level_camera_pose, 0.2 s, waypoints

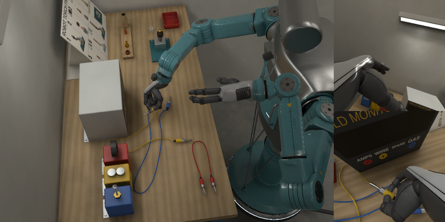R -84 1186 873, 7 70 -71, -68 56 48, 2, tips 19 35 106, 19 58 108, 6 45 63. L 95 811 682, -66 47 58, 73 22 65, 96, tips 15 12 123, 21 -106 124, 4 -106 125. Base. Camera 1244, -2 80 59, 100 3 0
R479797468507570429432556548002t500500500i500500500m500500500 L524703420434547558573522565096t500500500i500500500m500500500 B500500500

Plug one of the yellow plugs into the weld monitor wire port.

R477796470498570429448560561000t500518489i504482487
